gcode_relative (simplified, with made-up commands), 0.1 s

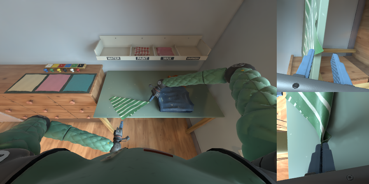R 662 -123 808, -38 49 -78, 92 11 -38, 2. L 427 153 759, 95 -10 -28, -27 10 -96, 35. Base. Head 0 52. Camera 138 0 1621, 61 0 -79, 0 -100 0

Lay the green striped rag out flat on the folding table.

T1 G91 G1 X0.0 Y0.0 Z0.0 A0.0 B0.0 C0.0 S2.8
T2 G91 G1 X4.9 Y0.0 Z-0.1
